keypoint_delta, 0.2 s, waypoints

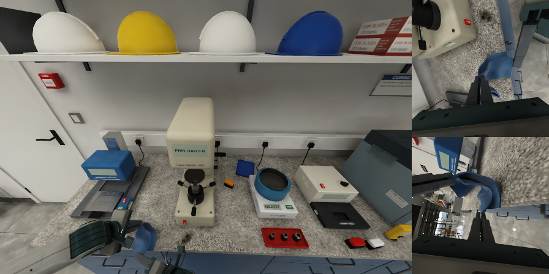R -287 768 199, -85 34 39, 37 93 0, 3. L -303 669 289, 8 86 51, -12 52 -85, 5. Camera 1658, 0 56 83, 100 0 0

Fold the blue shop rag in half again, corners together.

R505488516495510477494500486 L491468521494514463492525459
